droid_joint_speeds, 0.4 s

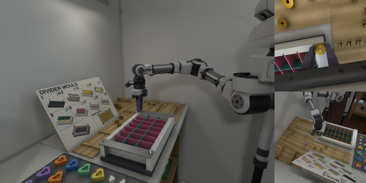R joints 57 107 -88 99 -73 89 40, 747 -49 90, 0 0 -100, 4 -100 0, 28. Torso joints 581. Base. Camera 401 711 397, 42 -88 -24, -91 -42 -3

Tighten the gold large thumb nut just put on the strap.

[0.00, 0.09, -0.06, 0.00, 0.08, -0.07, 1.91, 0.78, -0.006, 0.000, 0.000, 0.000]
